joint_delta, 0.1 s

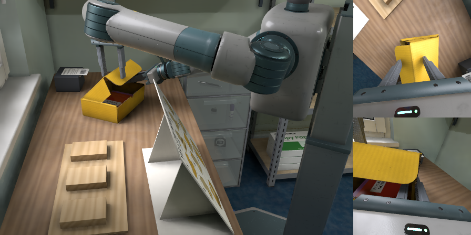R joints 48 32 -71 117 -8 -77 73, 708 -103 872, 93 8 -37, 9 -100 1, 18. L joints 101 13 -102 73 -74 85 -26, 679 36 955, -7 -1 -100, 99 10 -7, 70. Torso joints 659. Base. Camera -84 1063 1492, 37 -78 -50, -90 -44 3

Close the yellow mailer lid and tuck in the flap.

R503499500502505493498501 L501500500502500500501499 B500500500
